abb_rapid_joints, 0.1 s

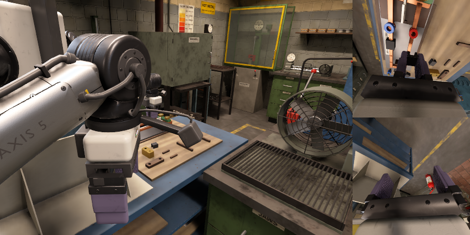R joints 37 72 -25 135 89 -110 54, 346 -357 298, 0 0 -100, 0 -100 0, 94. L joints 20 79 -42 125 69 -79 -93, 346 401 120, 0 0 -100, 69 -73 0, 22. Torso joints 428. Base. Camera 411 -615 510, 5 93 -37, 100 -5 3
T_ROB_R: MoveAbsJ [37.5,71.8,-24.9,134.6,89.2,-110.0,54.0], vmax, fine, tool0;
T_ROB_R: g_MoveTo 94.0;
T_ROB_L: MoveAbsJ [20.2,78.6,-42.0,125.1,68.7,-79.0,-93.4], vmax, fine, tool0;
T_ROB_L: g_MoveTo 21.6;
Set_torso [428.3];
Set_base [0.0,0.0,0.0];

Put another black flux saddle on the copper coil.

T_ROB_L: MoveAbsJ [18.6,79.3,-42.9,125.0,67.5,-76.8,-94.7], vmax, fine, tool0;
T_ROB_L: g_MoveTo 15.9;
Set_base [-0.1,0.0,0.0];
